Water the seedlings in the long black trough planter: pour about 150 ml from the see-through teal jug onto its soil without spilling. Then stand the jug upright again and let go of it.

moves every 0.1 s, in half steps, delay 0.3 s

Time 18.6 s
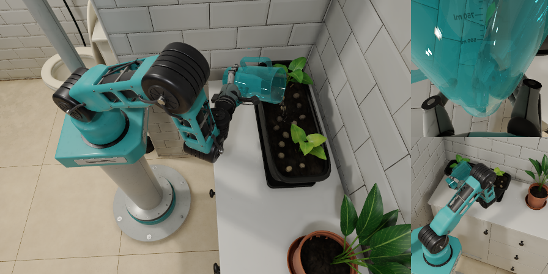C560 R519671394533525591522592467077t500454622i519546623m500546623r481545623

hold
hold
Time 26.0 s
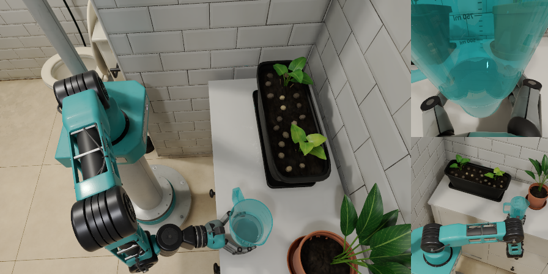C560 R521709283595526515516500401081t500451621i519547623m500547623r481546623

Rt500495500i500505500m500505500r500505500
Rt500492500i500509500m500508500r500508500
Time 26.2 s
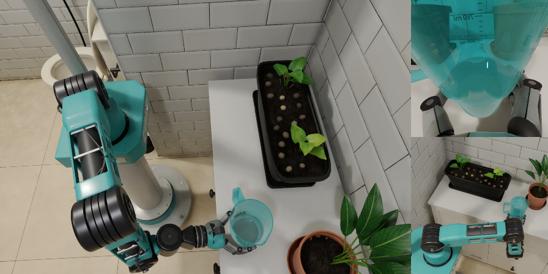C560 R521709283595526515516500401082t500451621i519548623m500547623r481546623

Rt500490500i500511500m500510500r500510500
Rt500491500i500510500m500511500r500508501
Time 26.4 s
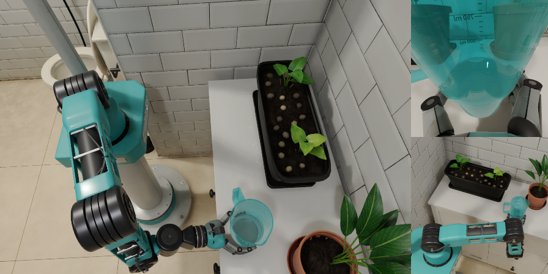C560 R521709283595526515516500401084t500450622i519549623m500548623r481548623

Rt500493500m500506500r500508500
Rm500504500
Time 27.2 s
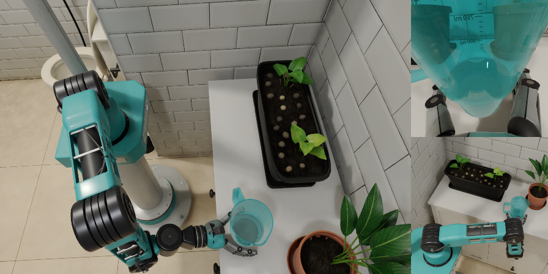C560 R521709283595526515516500401106t500437622i519562623m500562623r481562623

R470500495t500493496i500507496m500507496r500507496
R453496493501500502500m500505497
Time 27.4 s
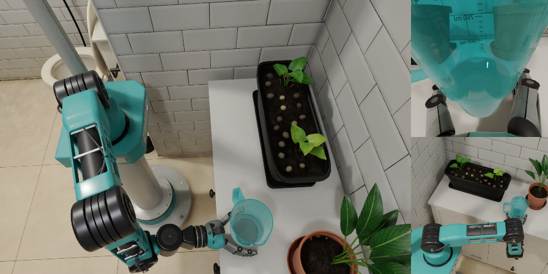C560 R520709283595526515516500401106t500436621i519562623m500562623r481562623

R441486490
R431474488499500503500
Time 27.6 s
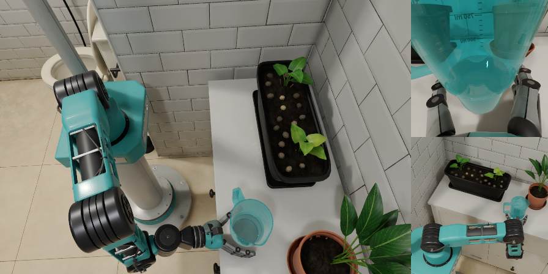C560 R517709283595526515516500401106t500432620i519566621m500566621r481567621

R427458488498500505500
R429444489499500507500
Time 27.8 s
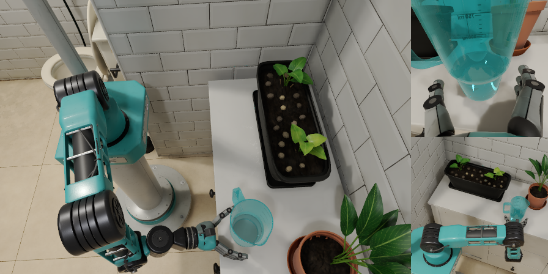C560 R511708282595526515516500401106t500431618i519569619m500568619r481568619

R435434491499500507500
R441424490499498507500
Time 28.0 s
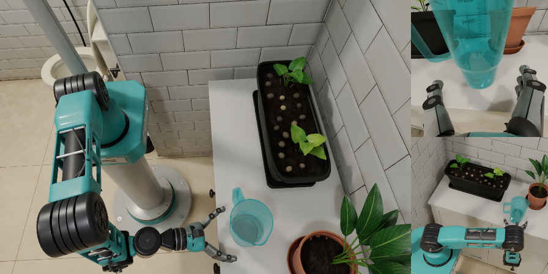C560 R503704280595528515515500401106t500430618i519569619m500569619r481569619

R451424492499498507500
R461430493499500507500
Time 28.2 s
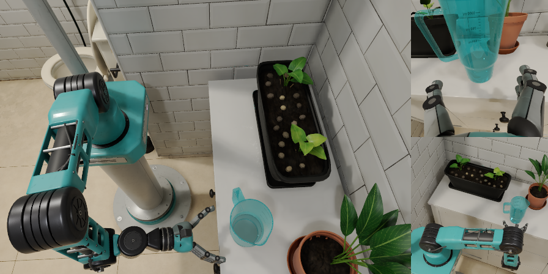C560 R495697279594531514515500401106t500429617i519569619m500569619r481569619

R470446495
R480462497499498503500
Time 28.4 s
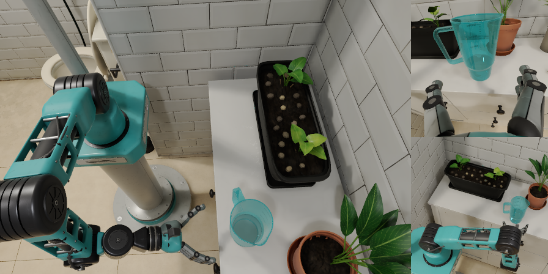C560 R490688278593533514515500401106t500429617i519569619m500569619r481569619

R490478498
R497492499
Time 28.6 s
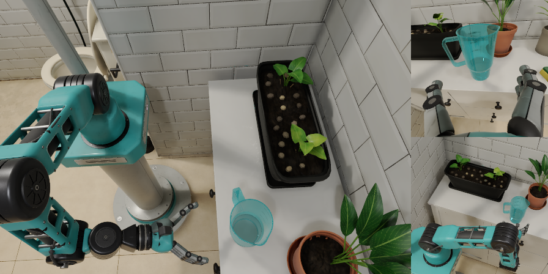C560 R486682278592535514515500401106t500429617i519569619m500569619r481569619

hold
hold
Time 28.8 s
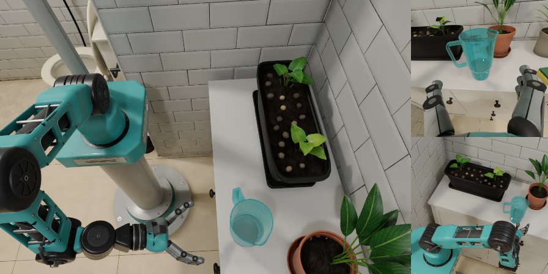C560 R485679278592536515516500401106t500429617i519569619m500569619r481569619

hold
hold
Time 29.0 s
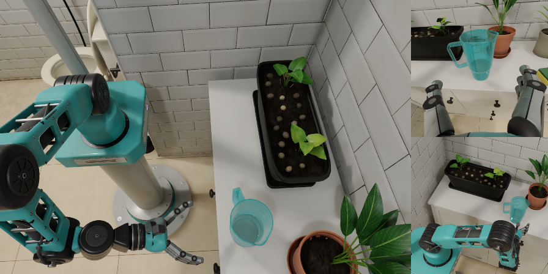C560 R485679278592536515516500401106t500429617i519569619m500569619r481569619

hold
hold
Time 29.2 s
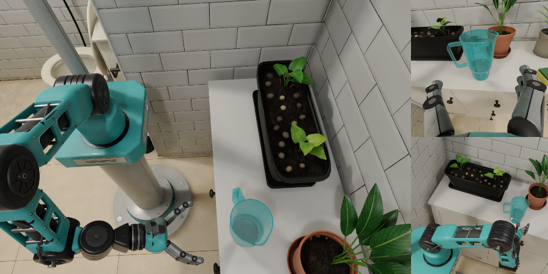C560 R485679278592536515516500401106t500429617i519569619m500569619r481569619

hold
hold
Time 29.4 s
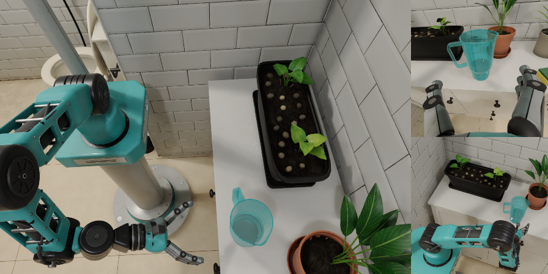C560 R485679278592536515516500401106t500429617i519569619m500569619r481569619

hold
hold
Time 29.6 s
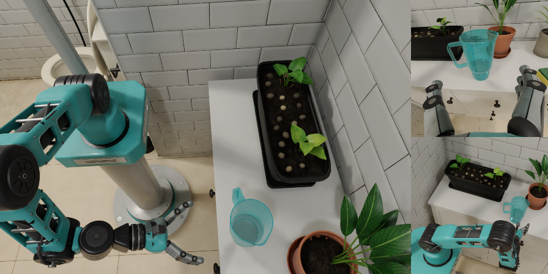C560 R485679278592536515516500401106t500429617i519569619m500569619r481569619

hold
hold
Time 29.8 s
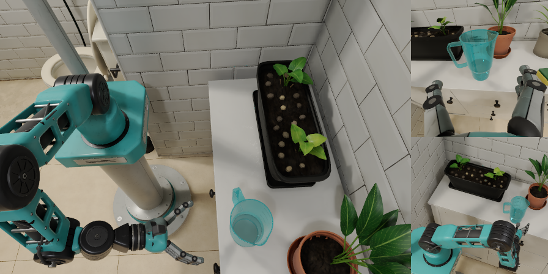C560 R485679278592536515516500401106t500429617i519569619m500569619r481569619

hold
hold
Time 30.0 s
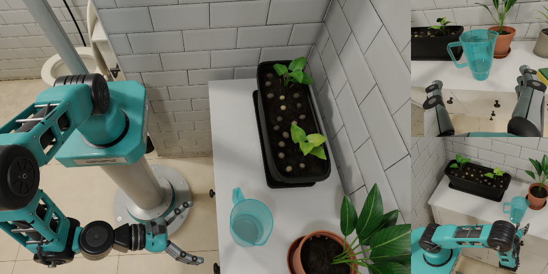C560 R485679278592536515516500401106t500429617i519569619m500569619r481569619

hold
hold
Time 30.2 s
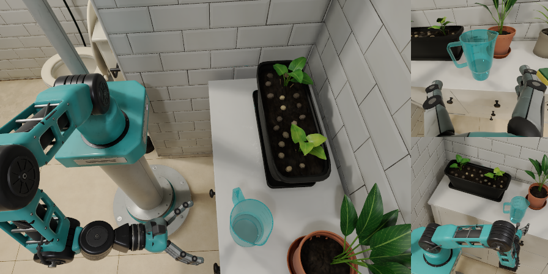C560 R485679278592536515516500401106t500429617i519569619m500569619r481569619

hold
hold
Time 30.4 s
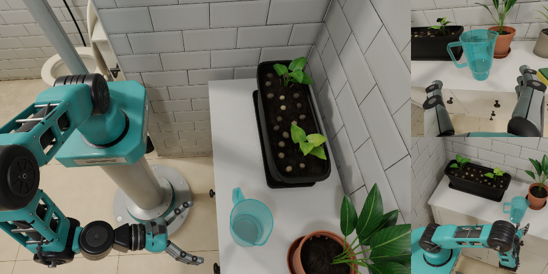C560 R485679278592536515516500401106t500429617i519569619m500569619r481569619

done
